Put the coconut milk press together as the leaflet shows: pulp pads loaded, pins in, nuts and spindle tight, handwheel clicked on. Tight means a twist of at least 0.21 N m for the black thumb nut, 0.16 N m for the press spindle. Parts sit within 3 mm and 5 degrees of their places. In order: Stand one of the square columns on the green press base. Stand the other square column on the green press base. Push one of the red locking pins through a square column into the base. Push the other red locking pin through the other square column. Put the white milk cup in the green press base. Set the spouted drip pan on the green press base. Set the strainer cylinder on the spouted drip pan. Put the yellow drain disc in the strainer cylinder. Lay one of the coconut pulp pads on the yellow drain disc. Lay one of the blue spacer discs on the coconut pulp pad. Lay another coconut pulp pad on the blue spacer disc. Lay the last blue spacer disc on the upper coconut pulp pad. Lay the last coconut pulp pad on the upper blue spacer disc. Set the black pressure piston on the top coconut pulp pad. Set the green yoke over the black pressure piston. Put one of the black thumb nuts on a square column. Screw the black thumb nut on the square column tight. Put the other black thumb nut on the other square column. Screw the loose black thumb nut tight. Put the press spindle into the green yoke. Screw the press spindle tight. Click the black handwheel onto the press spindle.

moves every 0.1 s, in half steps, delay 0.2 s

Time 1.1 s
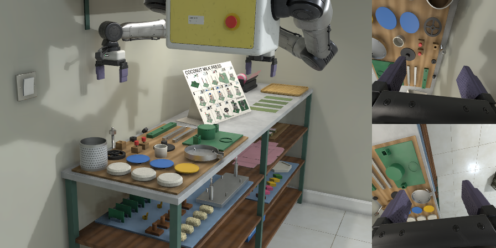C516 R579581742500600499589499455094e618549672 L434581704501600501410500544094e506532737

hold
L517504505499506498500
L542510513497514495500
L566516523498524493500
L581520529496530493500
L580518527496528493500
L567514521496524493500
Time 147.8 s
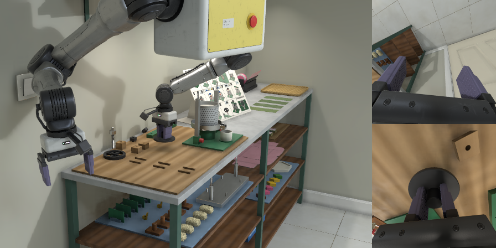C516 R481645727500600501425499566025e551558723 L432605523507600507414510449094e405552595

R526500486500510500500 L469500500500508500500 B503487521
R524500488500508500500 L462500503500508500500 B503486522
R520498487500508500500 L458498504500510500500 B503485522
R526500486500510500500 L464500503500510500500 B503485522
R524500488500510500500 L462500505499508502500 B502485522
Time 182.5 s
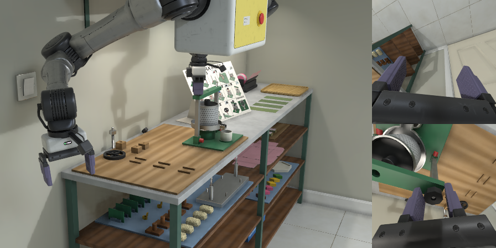C516 R514600735499600499508499400038e580513760 L433605524507600507415510449094e415544597

hold
hold
R501500498500508500500
R501500498500546500500
R500500500500588500490
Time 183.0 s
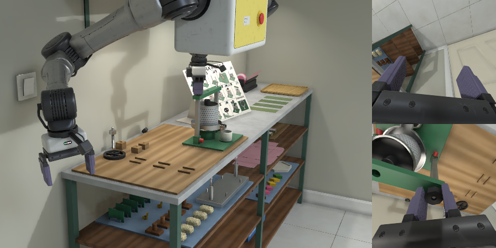C516 R514600735499600499507500400029e580513760 L433605524507600507415510449094e415544597

R500500500500606500500
R500500500500610500500
R500500500500610500500
R500500500500610500500
R500500500500610500500
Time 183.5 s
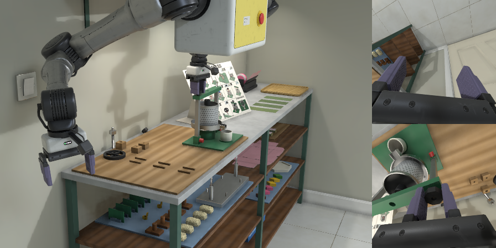C516 R514600736499600501429500430029e580513760 L433605524507600507415510449094e415544597

R500500500500610500500
R501500498500608500500
R501500498500608500500
R500500500500610500500
R500500500500610500500
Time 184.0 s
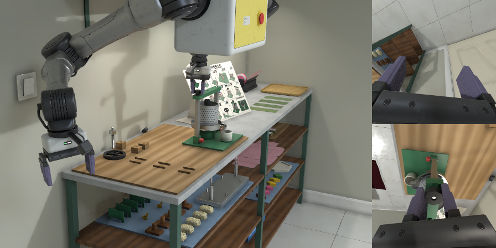C516 R515600737500600502404499527029e581513760 L433605524507600507415510449094e415544597

R500500500500610500500
R499500498500610500500
R499500498500610500500
R500500500498608499500
R500500500498608499500
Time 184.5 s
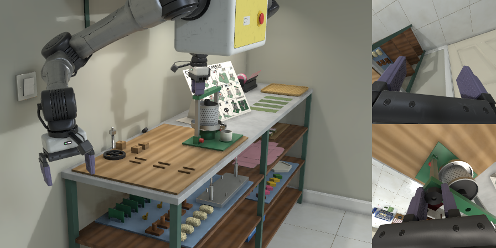C516 R516600736501600502476499597029e581514760 L433605524507600507415510449094e415544597

R500500500500610500500
R501500498500610500500
R501500498500610500500
R500500500499608502500e499494502
R500500500498610501500
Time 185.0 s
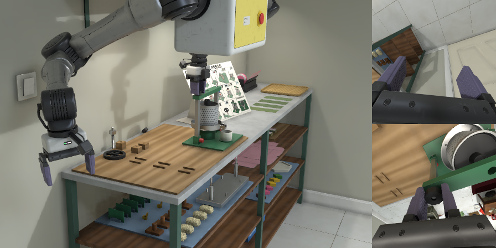C516 R516600735502600500572499570029e581514760 L433605524507600507415510449094e415544597

R500500500498610499500
R500500500500610500500
R500500500500610500500
R500500500499602502514
R500500500500568500509
